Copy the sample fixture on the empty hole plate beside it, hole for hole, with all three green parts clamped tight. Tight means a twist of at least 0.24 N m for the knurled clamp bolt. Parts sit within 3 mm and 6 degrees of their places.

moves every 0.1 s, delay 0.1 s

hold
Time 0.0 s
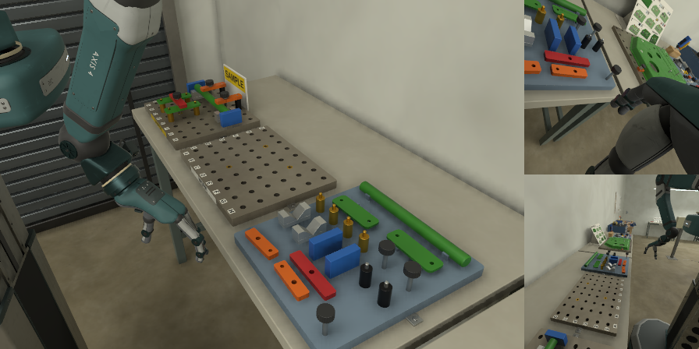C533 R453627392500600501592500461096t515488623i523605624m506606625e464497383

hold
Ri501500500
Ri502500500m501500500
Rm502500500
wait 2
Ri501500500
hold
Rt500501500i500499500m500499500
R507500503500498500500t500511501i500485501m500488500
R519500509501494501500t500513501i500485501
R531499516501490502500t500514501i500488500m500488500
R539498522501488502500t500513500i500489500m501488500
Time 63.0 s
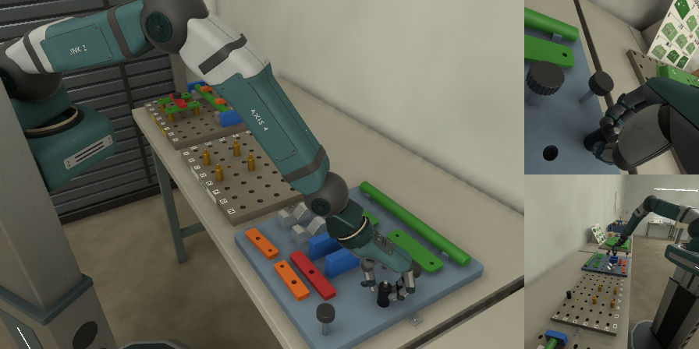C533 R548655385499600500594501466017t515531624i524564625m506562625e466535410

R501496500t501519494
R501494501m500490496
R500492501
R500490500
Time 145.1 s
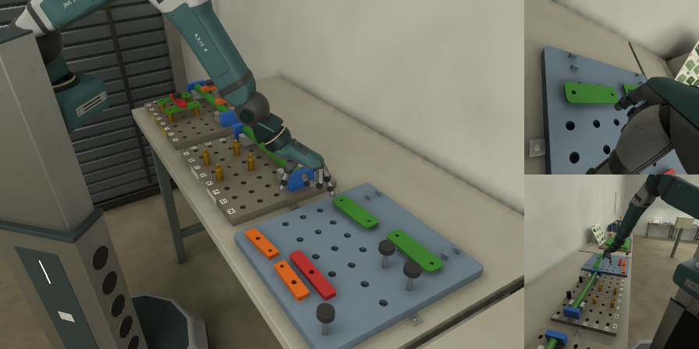C533 R519644452501600500596499472072t515488623i515606624m506543575e440519471

B500500500
hold
hold
hold
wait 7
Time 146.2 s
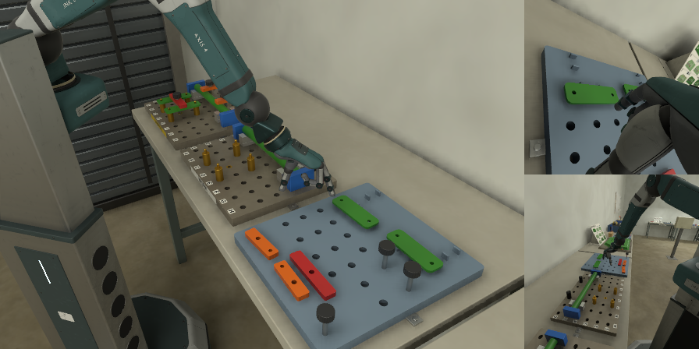C533 R519644453501600500596499472072t515488623i515606624m506543575e440519471

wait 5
R504500501497496500500t500515502i500484502
R508501501494493499500t500517502i500482502
R512502501492489499500t500515501i500485501
R515503502490487499500t500510500i500496500
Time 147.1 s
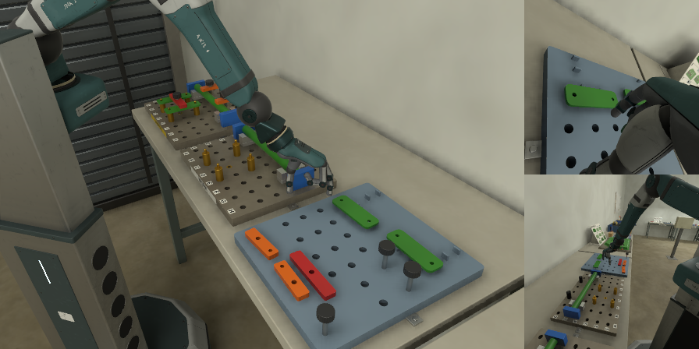C533 R522644453502600493598496482047t516504625i515588626m506543575e441521472

R517503502489486498500t500503500i500496500
R516503501488486498500i500501500
R516503501488486498500t500504500i500496500m500500499
R516503502488486498500t500502500
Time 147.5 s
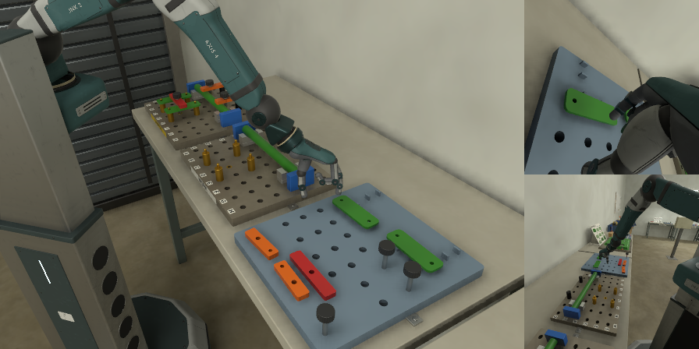C533 R529645452508597477600493503042t516508625i515586626m506543574e444525473

R516503502488486498500t500502500
R516503502487487498500t500502500i500497500
R516503502487487498500t500509499i500490499m500500498
R516503502487487498500t500500499i500498500m500500501
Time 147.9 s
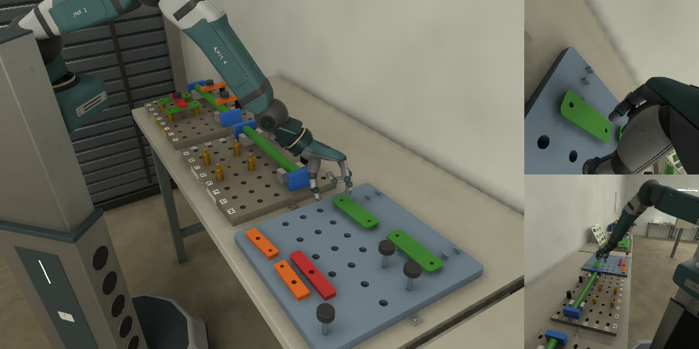C533 R535646453515592464597492521037t515510625i515582626m506543574e446529474

R516504502487487498500t500498500i500504500m500500501
R516504502486488498500
R515503502487488498500
R514503501488489498500
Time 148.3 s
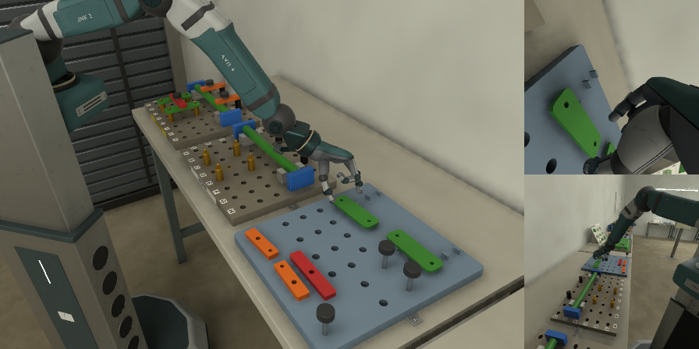C533 R543648453527582449591497542038t515510625i515583625m506543574e448536476

R511503501490492498500
R508502501493494498500
R504500501496497499500
hold
